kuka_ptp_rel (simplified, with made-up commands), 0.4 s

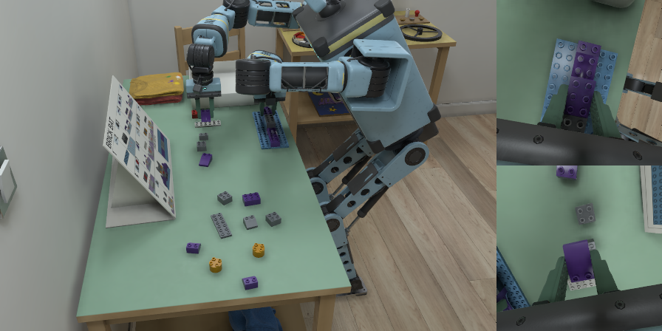R joints 131 5 -104 76 103 -80 -21, 540 22 109, 0 0 -100, 100 -1 0, 31. L joints 127 6 -109 121 -104 55 29, 312 -82 44, 1 -31 -95, -100 0 -1, 31. Torso joints 347. Base. Camera 559 1457 893, -9 -81 -57, -99 12 -1

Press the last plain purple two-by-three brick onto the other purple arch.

R: GRIP(0.3)
L: PTP_REL {A1 0.03, A2 -0.07, A3 0.03, A4 -0.12, A5 0.31, A6 0.07, A7 -0.17}
L: GRIP(48.7)
